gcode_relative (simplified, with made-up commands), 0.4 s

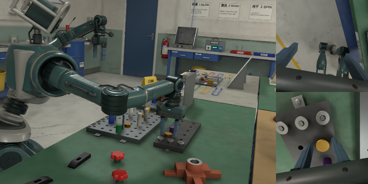R 452 -450 37, 0 0 -100, -57 82 1, 44. L 425 225 263, 0 0 -100, 0 -100 0, 110. Base. Camera -242 -1299 467, 52 82 -24, 85 -52 7

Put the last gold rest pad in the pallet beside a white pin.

T1 G91 G1 X0.3 Y2.4 Z-2.6 A0.0 B0.1 C-0.1 S0.0
